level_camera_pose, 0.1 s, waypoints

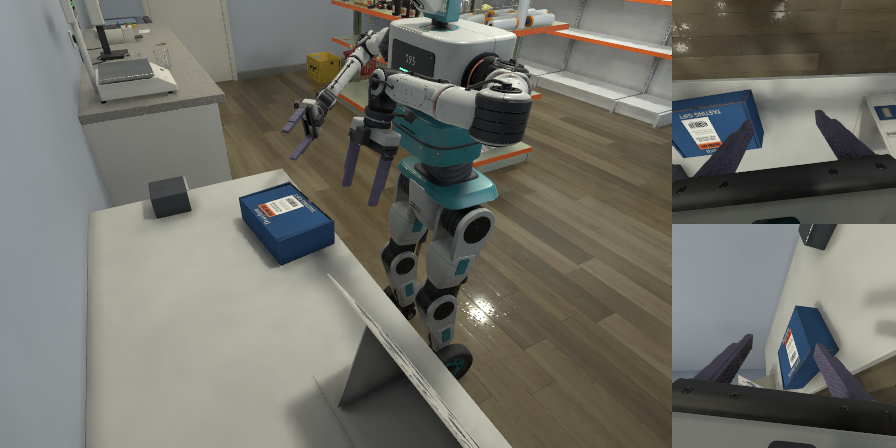R -157 565 1253, -44 26 -86, 13 96 23, 100. L 51 519 869, -22 97 -14, 54 0 -84, 100. Base. Camera 1522, -1 58 81, 100 1 0
R461641563456526414513596523100 L513630467478597486554500416100 B500500500

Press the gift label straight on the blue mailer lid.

done
